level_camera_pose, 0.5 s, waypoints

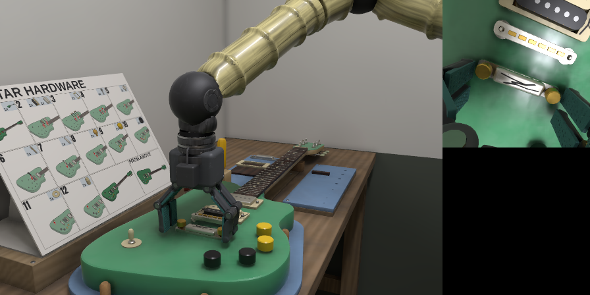R -41 320 693, 0 100 0, 94 0 -35, 104. Base. Camera 379, 0 24 97, 100 0 0
R490580423500600500594500465104 B500500500

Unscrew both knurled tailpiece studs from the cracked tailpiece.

R489580423500600500588500453093
